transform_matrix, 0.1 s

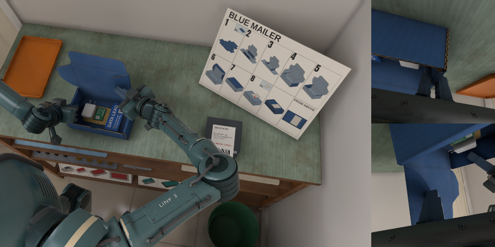R 494 29 125, 23 91 -34, -97 25 -1, 0. L 396 179 47, 60 15 -79, -24 97 0, 9. Base. Camera 146 -380 984, 36 17 -92, 44 -90 1
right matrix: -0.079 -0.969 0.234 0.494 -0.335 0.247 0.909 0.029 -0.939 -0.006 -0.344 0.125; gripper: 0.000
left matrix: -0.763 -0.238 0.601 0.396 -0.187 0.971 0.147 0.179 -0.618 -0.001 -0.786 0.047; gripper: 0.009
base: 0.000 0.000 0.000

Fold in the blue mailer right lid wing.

right matrix: -0.080 -0.969 0.234 0.489 -0.334 0.247 0.910 0.028 -0.939 -0.006 -0.343 0.125
left matrix: -0.766 -0.231 0.600 0.396 -0.183 0.973 0.141 0.178 -0.616 -0.002 -0.787 0.044; gripper: 0.000
